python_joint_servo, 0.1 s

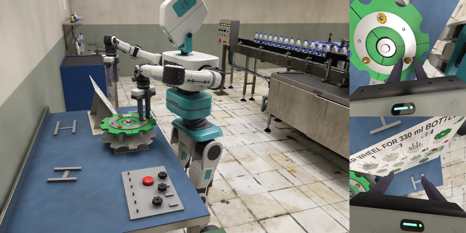R joints 110 78 -85 114 -76 111 79, 360 -380 257, 0 0 -100, -64 -77 0, 98. L joints 104 20 -96 116 101 -83 21, 337 31 153, 0 0 -100, -96 -29 0, 36. Torso joints 401. Base. Camera 897 1263 699, -48 -79 -37, -86 52 1
right.servo_j([1.916, 1.353, -1.481, 1.986, -1.323, 1.930, 1.372])
right.gripper.move(0.098)
left.servo_j([1.811, 0.357, -1.683, 2.022, 1.765, -1.447, 0.364])
left.gripper.move(0.036)
torso.move(0.401)
base.move(0.000, 0.000, 0.000)

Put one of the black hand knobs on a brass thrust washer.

left.servo_j([1.823, 0.362, -1.669, 2.020, 1.783, -1.460, 0.358])
